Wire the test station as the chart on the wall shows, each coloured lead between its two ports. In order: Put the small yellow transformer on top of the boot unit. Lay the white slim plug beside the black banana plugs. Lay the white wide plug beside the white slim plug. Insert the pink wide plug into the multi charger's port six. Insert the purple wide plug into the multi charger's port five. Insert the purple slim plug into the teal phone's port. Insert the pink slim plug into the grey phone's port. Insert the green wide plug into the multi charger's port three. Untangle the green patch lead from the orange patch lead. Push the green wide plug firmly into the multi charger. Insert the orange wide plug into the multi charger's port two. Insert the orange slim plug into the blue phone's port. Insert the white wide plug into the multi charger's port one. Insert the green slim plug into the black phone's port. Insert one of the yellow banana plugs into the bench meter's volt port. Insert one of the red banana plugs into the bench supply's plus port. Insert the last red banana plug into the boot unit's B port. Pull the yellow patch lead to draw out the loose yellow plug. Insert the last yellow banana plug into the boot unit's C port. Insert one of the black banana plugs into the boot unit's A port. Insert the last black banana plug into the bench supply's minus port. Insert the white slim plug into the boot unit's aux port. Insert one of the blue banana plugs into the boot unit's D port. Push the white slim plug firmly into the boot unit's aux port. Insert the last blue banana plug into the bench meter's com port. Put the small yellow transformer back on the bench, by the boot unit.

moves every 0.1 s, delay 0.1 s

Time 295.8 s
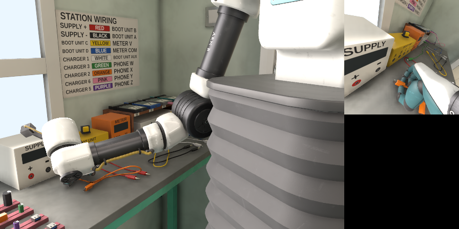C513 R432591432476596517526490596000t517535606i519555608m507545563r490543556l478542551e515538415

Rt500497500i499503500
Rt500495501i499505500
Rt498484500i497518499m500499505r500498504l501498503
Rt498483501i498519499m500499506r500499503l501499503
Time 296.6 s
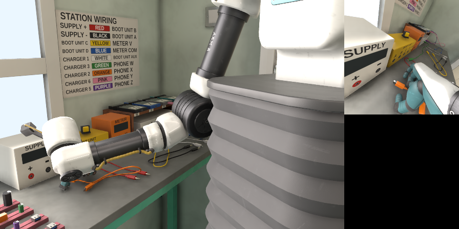C513 R432590432476596516526490596031t515514607i516576607m506544571r490541562l478539557e515538415

R501495499t500495498m500500502r500500502l500500502
R501489499t501503499i500495500r500499502
R504483498501497500500t502513499r500499502
R508481498501493500500t502514499
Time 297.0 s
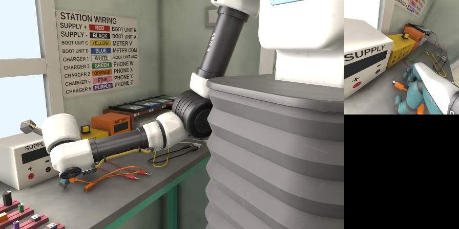C513 R432588432476596516525490596030t515514607i516574607m506544574r490541565l478539559e515538416

R511481497500491500500i501495500
R510482497500492500500t500497500i500498500
R507487498500495500500t500497499i501496499m500500498r500500498l501500499
Rt500499499i500498500m500499500r501500500l501500500
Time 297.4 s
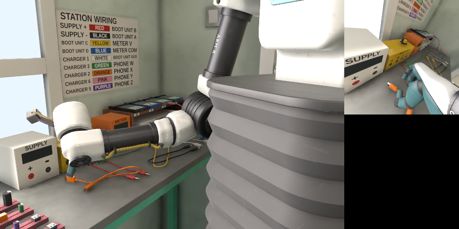C513 R435581431474596514515490598019t516523607i517569607m506544574r490540566l478539560e521539419

R501498499500499500500t501503500m500500501r500500501
Rt501502500m500500501r500500501
Rt500503499i500496499m500500499r500500499l500500499
R499500500497502501500t500509500i500495500m501500500r499500500l500501500
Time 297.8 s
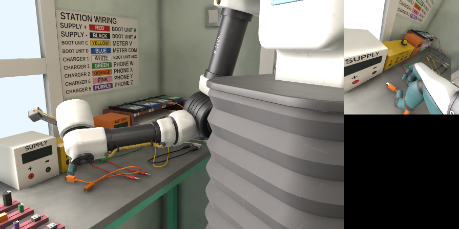C513 R436581431474596513513490599016t517525606i517567607m506543574r490540566l479539560e522539420

R498502503492505502500t500510500m500500501r500500501l500500501
R496505505487507504500i500496501r500500501l500500501
R496507506485508504500t501500500i501496500
R496507505485508504500t500498500i500496500
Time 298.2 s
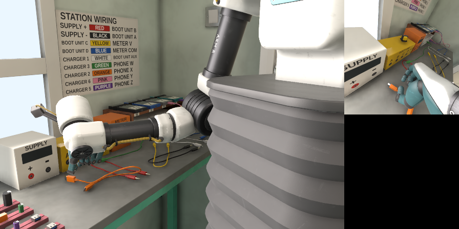C513 R434582432472596504520502598004t517534606i518562608m506543574r490540566l479539560e521539423

R496506505485508503500t500499500i500497500
R497507504488506503500t500502500i499500500
R499508502t500502499i500497499m500500499r500500499l500500499
R500508500t500502500i500499500m500501500
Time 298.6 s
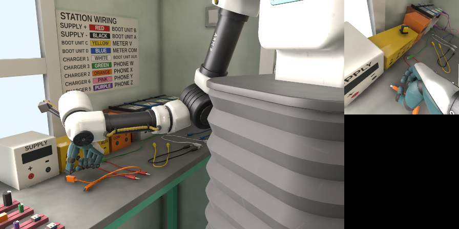C513 R433586433468594490529520594003t517534606i518560608m506543575r490540566l479539560e519537431

R500506499t500502499i500497499m500500499
R499503498500500500500t500500501i500501500m500500501
R499501496t500501500r500500501l501500500
R499500494t500499501
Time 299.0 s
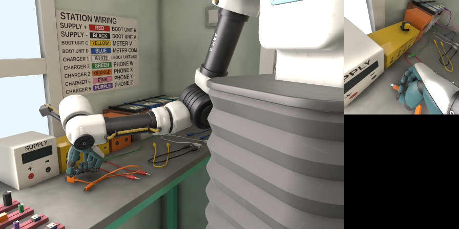C513 R432588433467594489529521593000t518536605i518558607m506543574r490540566l478539559e519537431

R499500493
R499500493t500498502
R499500493t500497503
R498501493t499497503
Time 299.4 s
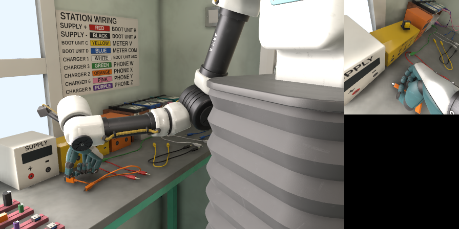C513 R432588431468594489529521593000t518537604i518559608m506543575r490540566l479539559e519537429

R499503493t499496503
R499504494
R500505495t499495504
R500506496
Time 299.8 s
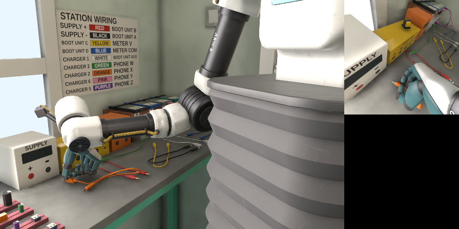C513 R431588429467594489529521593001t518535605i518559608m506543575r490540566l479539559e518537427

R501506498
R500502497t500501500i500500501
Rt500503498i499501501
Rt501506497i500499501m500500498r500500499
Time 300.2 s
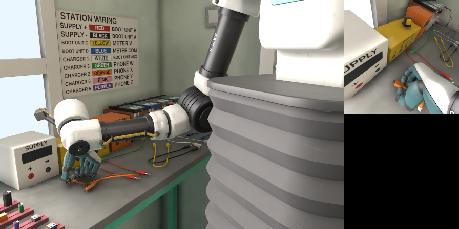C513 R431590428467594489529521593004t517532609i519558606m506543575r490540566l479539559e518538426

Rt501509495i500497499m500500497r500500497l500500498
Rt501511494i501494498m500500497
Rm500500497r500500497l501500497
R500502498504501498500m500500497r500500497
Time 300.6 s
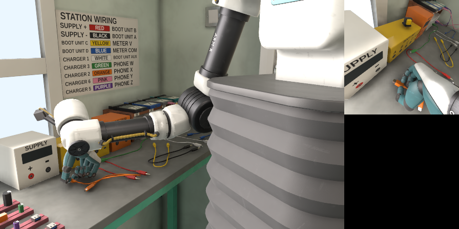C513 R431590428467594489529521594002t517534607i519557605m506543572r490540564l479539557e518538426

R500503497508502496500m500500497r500500497l501501497
R500503496511502495500i500498501m500500497r500500497
R500504496512501496500
R500504496512500496500t501508495m500500497r500501497l500500498
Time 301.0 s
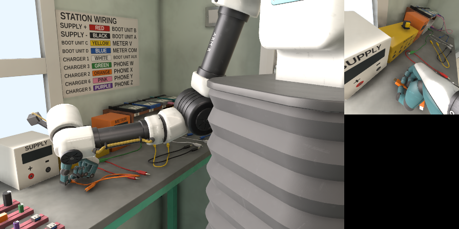C513 R431590428471596500531510595000t517535607i520554603m506543568r490540560l479540554e516538420

R500504497512500496500t501507496i500500503m500500497l500500498
R500505497512500496500i499501504m500500497r500501498
R500505497511500496500t500505497i499502504m500501498r499501498l500501499
R500505498507500497500t500504497i499503504
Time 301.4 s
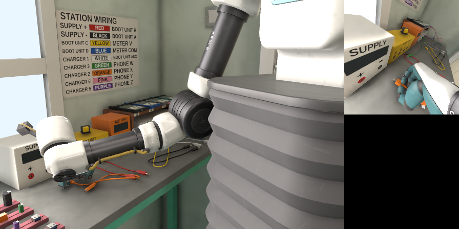C513 R431591428475596515531493595000t518535607i520554602m506544564r491541558l479540552e513537413

R501505498t500503498m500501500r499502500
Ri499503505m500500501r500501501l500500501
Rm500500502
Rm500500502r500500501l500500502
R501503499500501499500t500502498m500500502r500499502
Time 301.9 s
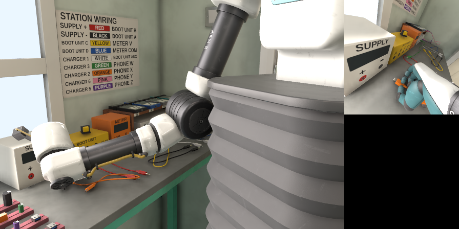C513 R431591428477595520531488594000t517535607i520555602m506544565r490542558l478541552e511537410

R501501498500504499500t500501499i499504505m500501503r500500503l500500502
R501499499499506500500t500498500i498506505m500499507r500498506l501498505
R502499501499505500500t500496501i498507504r500500504
R503498502500505500500t500497500i498507504m500499505r500500503
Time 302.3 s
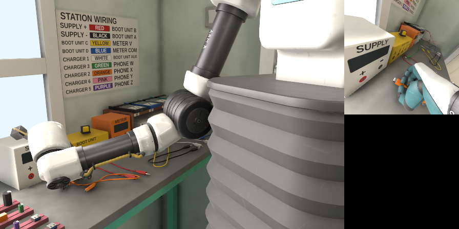C513 R430590427478595521535488593000t517535606i519556604m507544569r490541561l478540556e510536409

R503498501500504500500i498507504r500500502l500500502
R502498500499503500500i499506504
R502500500496502502500
R501500500495501502500
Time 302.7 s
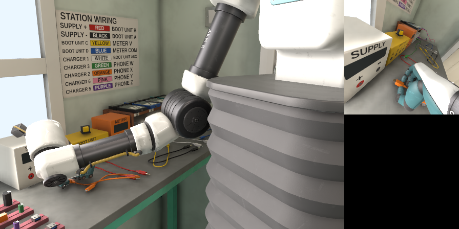C513 R431590428479595521540488591006t517533606i518563608m507543574r490541565l479539559e509536409

Ri500498499
hold
hold
Ri500498499
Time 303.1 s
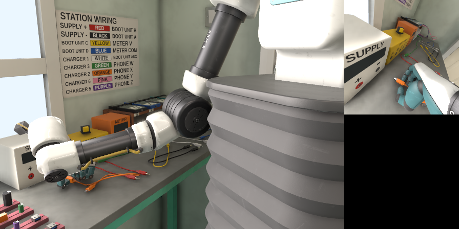C513 R431590428478596517541493591006t517532606i518563609m507543574r490541565l479539560e509536411

hold
hold
hold
hold
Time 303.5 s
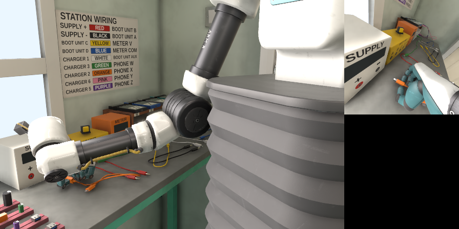C513 R431590428478596517541493591005t517533606i518562608m507543574r490541565l479539560e509536411

R501497500
R501495501500500501500
R501491502497500502500
R502488503494500503500t500504500i500496500
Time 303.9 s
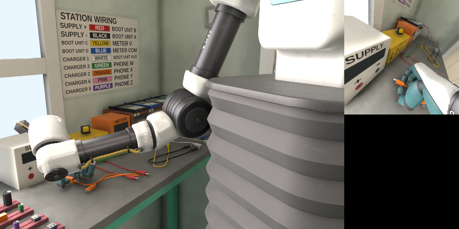C513 R431589428477596517541494591005t517533606i518562608m507543574r490541565l479539560e510536411

R507485503492500504500t500501499i500498499
R512484502490500505500t500503500i501496500
R515485499491500504500t500502500i501495500
R514487497494500503500t500503501
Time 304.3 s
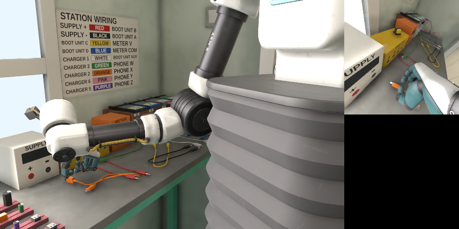C513 R434584429472596506541506591001t517535606i519558608m507543574r490541565l479539560e514538418

R509492497497500501500i500495500
R504496498t500503500i500496500
hold
Rt500504500i500498500
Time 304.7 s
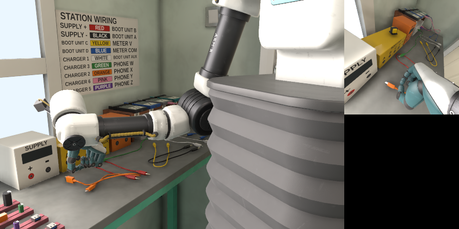C513 R437582428471596502541511591000t518538607i519552608m507543574r490541565l479539560e518538422

Rt500504500
R498501500503500499500t500489500i499513500
R493504500508500497500
R488508500512500495500i499511499
R485509500514500493500
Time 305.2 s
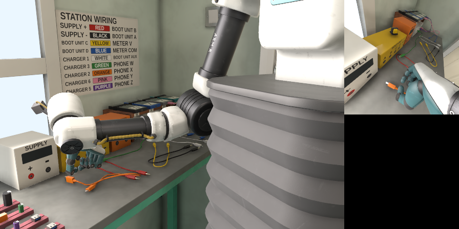C513 R436583429472596506541506591006t517532607i518562608m507543574r490541565l479539560e516538419

R488510500511500494500
R494511499507500497500
R500513499
R502513499
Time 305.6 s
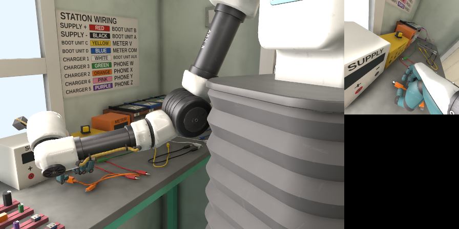C513 R431587429480596520541490591012t518528607i518566607m507543574r490541565l479539560e509536411

R502509499t500505500i500495501
R501504499
Ri501495500
Ri501494499
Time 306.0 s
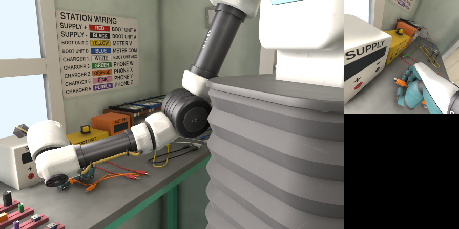C513 R431591429479595521541489591007t518532606i518562608m507543574r490541565l479539560e509536410

Ri501494500
Rt499501501i500495500
Rt499502501i500495500
Rt500499500i500499499
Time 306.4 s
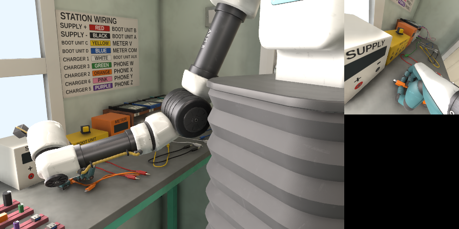C513 R431591429479596521541490591001t518534606i519556608m507543574r490541565l479539560e509536410

Rt500502499i501496497l500500499
Rt500506497i501493495m500500497r500500497l501500497
Rt501508497i502492495
Rm500500497r500500497l501501497
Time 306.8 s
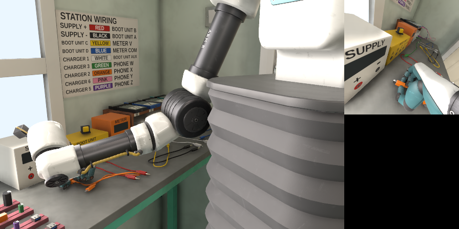C513 R431591429479596521541490591000t518535605i519555608m507543573r490541565l479539558e509536410

R502498500t500508497i502490495m500500497r500500497l501500498
R501496500m500500497l500500498
R501494498500495500500m500500497r500500497l500500498
R500493495500488500500t500505498i500493496m500500497l500500498
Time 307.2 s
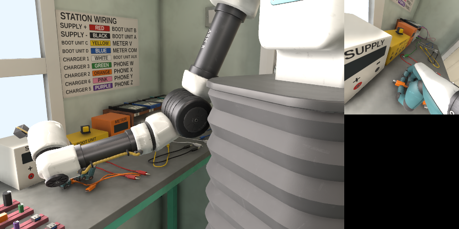C513 R431591429479596521541489591000t518535605i520555608m507543569r490541561l479539555e509536410

R500494492500480500500t500503499i500495497m500500497r500501497l500501498
R500494490500473501500m500500497l500501498
R501495488500468501500m500501498
R501495487500467501500t501504498i501494496r500501499l500501499
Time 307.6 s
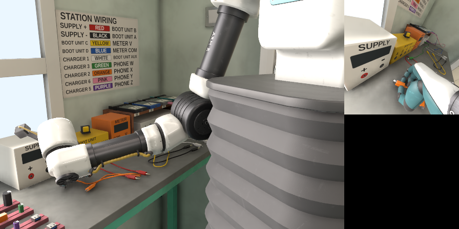C513 R431589426475596515518490598000t518535606i519555609m507543565r490541558l479540552e516539412

R500495487500467501500t501505498i501493496m500501499
R501496487501467501500t501504498i501494496m500501499r499501499l500501499
R501498486501466501500t500505498r499501499
R501499485501466502500t501506497i502493495
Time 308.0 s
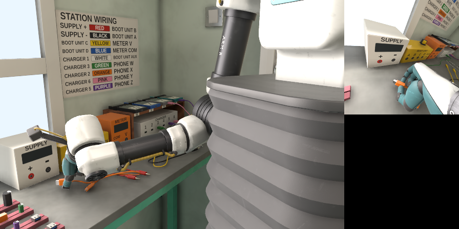C513 R431588421470595503474489596000t518535606i519555609m507545563r490542557l478541551e529541418

R501499484500466502500t501507497i502492495
R501500484501467502500t501508496i502491494
R499501483501467502500t501509496
R498502482501467502500i501490494
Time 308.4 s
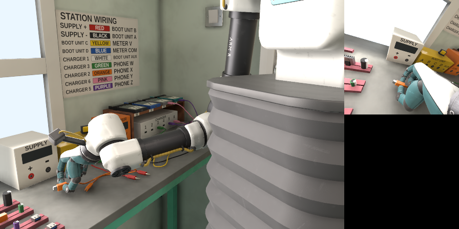C513 R431588415470595490435487575000t518535606i520554608m507545563r490543556l478542551e538540425

R496502482501468502500t501509496
R495503484501470501500
R495503487501476501500
R496502491501483500500
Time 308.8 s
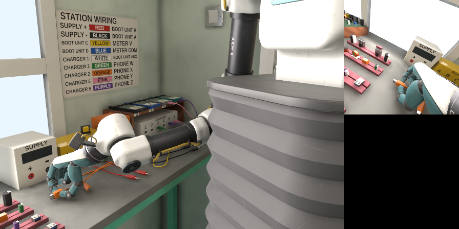C513 R430589408475595480410484541000t518535606i519554609m507545563r490543556l478542551e541539432

R498502494500490500500
R499501497t501507497i502492496
R500501499500499500500t500503499i501496498
Rt499500500i499500500
